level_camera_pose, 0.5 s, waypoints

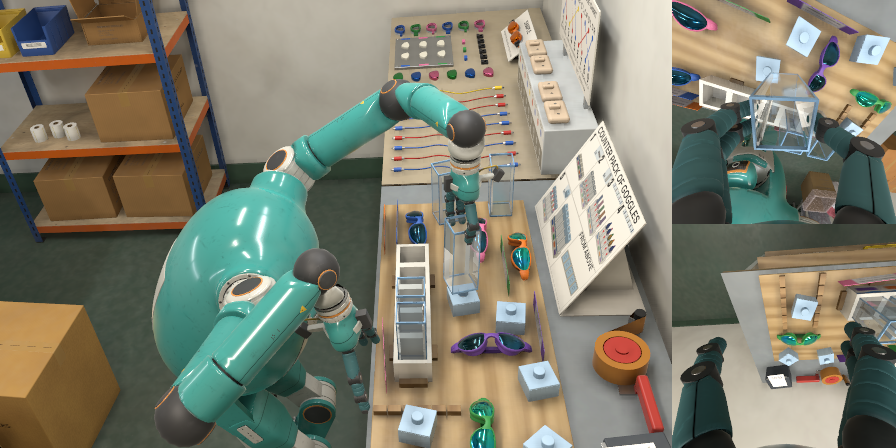R -49 954 835, 25 97 -2, 9 0 100, 126, tips 0 -75 146, 12 74 147, -12 74 147. L 168 945 1193, -3 100 -4, 21 -3 -98, 53, tips 0 34 145, 12 -36 147, -12 -36 147. Base. Camera 1220, -6 60 79, 99 11 0
R488738459525597498509500600126t500500500i500500500m500500500 L542736548497600496521497402053t500500500i500500500m500500500 B500500500

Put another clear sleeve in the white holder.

L533737559493600494429491430038t500468489i500528493m500526493
